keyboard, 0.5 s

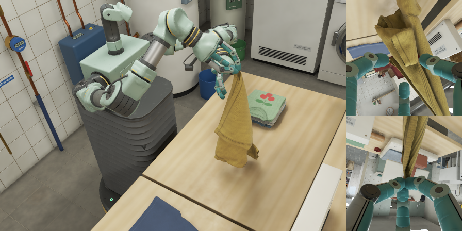R 136 615 913, 76 63 -19, 43 -26 87, 0, tips 0 -6 147, 7 5 146, -7 1 147. L 135 837 1074, 7 57 -82, 100 0 8, 50, tips 0 33 147, 29 -16 147, -28 -16 147. Base. Camera 1900, -6 65 75, 100 9 0

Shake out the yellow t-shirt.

R> d4 s3 i6 e6 l2 z35 L> a18 r3 s10 q5
